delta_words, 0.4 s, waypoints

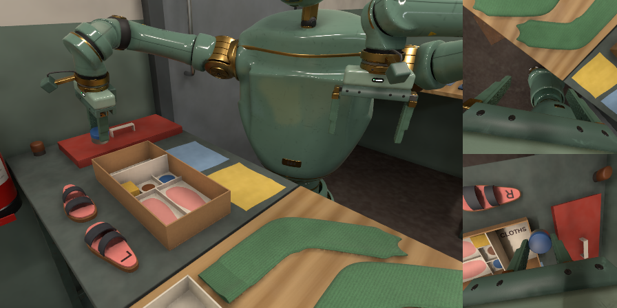R -328 290 660, -17 97 16, -68 -24 69, 43. L 262 231 525, 0 100 0, -93 0 36, 110. Base. Camera 414, 0 47 88, 100 0 0

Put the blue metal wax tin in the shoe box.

R right 161 down 12 near 42 tipaway 6 tipleft 5 close 8 L right 0 tipaway 0
